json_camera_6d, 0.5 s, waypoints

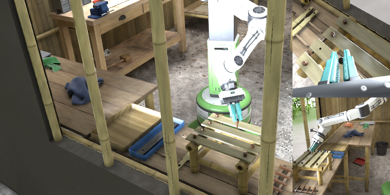R 386 88 1616, 20 96 -22, -98 18 -10, 14. Camera 1190, -11 -86 -50
{"arm": {"position": [0.386, 0.088, 1.616], "rotation": [0.059, -0.236, -0.970, -0.978, 0.180, -0.104], "gripper": 0.014}}

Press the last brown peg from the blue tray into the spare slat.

{"arm": {"position": [0.404, 0.092, 1.609], "rotation": [0.065, -0.245, -0.967, -0.977, 0.182, -0.112], "gripper": 0.000}}
